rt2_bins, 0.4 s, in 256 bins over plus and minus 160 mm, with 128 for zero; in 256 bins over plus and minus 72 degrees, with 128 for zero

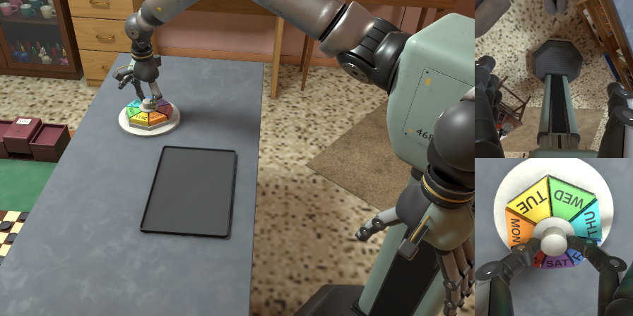R 244 -816 70, 0 -1 -100, 2 -100 1, 29, tips 0 -24 145, 23 103 129, 0 22 146, -23 102 129. L 406 63 315, 0 0 -100, 0 -100 0, 126, tips 0 76 145, 23 -74 147, 0 -74 147, -23 -74 147. Base. Camera 852 140 836, -54 -51 -67, -71 70 4

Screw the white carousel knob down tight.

0 127 128 125 128 127 65 236 128 142 122 128 124 132 128 107 118 128 122 133 128 128 128 128 128 128 0 128 128 128 128 128 128 128 128 128 128 128 128 128 128 128
